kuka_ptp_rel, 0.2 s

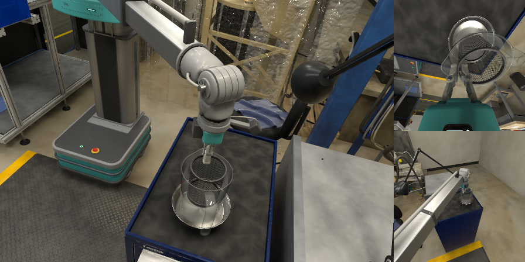R joints -47 312 312 0 -90 -63, 798 811 164, 0 0 -100, 94 35 0, 4. Torso joints 770. Camera 1250 860 609, -76 -14 -63, -27 95 12

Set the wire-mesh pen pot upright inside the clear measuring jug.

GRIP(0.0)
SET_torso({t1 -19.9})
